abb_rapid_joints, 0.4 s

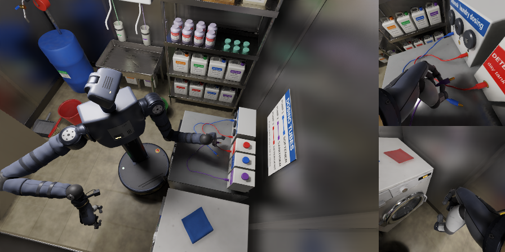R joints 81 83 -94 138 42 -64 93, 437 -288 184, 9 23 -97, 93 -36 0, 17, tips 17 24 106, 17 69 107, 6 44 74, -10 40 66, -22 39 59. L joints 9 5 35 114 -36 -110 100, 352 538 76, 36 21 -91, 78 -60 17, 2, tips 19 -34 105, 18 -58 108, 6 -45 62, -10 -43 55, -22 -42 51. Torso joints 777. Base. Camera 712 51 1303, -41 28 -87, 51 86 4
T_ROB_R: MoveAbsJ [80.6,83.4,-94.1,138.1,42.1,-63.9,93.1], vmax, fine, tool0;
T_ROB_R: g_MoveTo 16.9;
T_ROB_R: Set_thumb [17.3,24.4,106.2];
T_ROB_R: Set_index [17.0,68.9,107.3];
T_ROB_R: Set_middle [6.4,43.6,74.1];
T_ROB_R: Set_ring [-9.8,40.3,66.0];
T_ROB_R: Set_little [-21.7,38.8,59.2];
T_ROB_L: MoveAbsJ [9.5,5.4,34.9,113.6,-35.7,-109.7,99.7], vmax, fine, tool0;
T_ROB_L: g_MoveTo 2.1;
T_ROB_L: Set_thumb [18.6,-34.4,105.5];
T_ROB_L: Set_index [18.4,-57.7,107.5];
T_ROB_L: Set_middle [6.1,-45.3,62.2];
T_ROB_L: Set_ring [-10.1,-43.2,55.5];
T_ROB_L: Set_little [-21.9,-42.1,50.5];
Set_torso [777.0];
Set_base [0.0,0.0,0.0];

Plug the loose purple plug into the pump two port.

T_ROB_R: MoveAbsJ [80.7,83.4,-94.1,138.1,42.1,-64.0,93.1], vmax, fine, tool0;
T_ROB_R: g_MoveTo 17.3;
T_ROB_R: Set_thumb [17.2,24.4,106.2];
T_ROB_R: Set_index [16.7,69.4,107.1];
T_ROB_R: Set_middle [6.4,43.2,73.3];
T_ROB_R: Set_ring [-9.9,40.1,65.4];
T_ROB_R: Set_little [-21.1,38.8,58.9];
T_ROB_L: MoveAbsJ [3.0,10.0,51.5,115.4,-19.9,-104.8,88.5], vmax, fine, tool0;
T_ROB_L: g_MoveTo 0.3;
T_ROB_L: Set_thumb [18.7,-41.5,101.4];
T_ROB_L: Set_index [20.4,-48.5,101.5];
T_ROB_L: Set_middle [6.1,-45.4,62.2];
T_ROB_L: Set_ring [-10.3,-43.6,54.6];
T_ROB_L: Set_little [-21.4,-41.5,51.1];
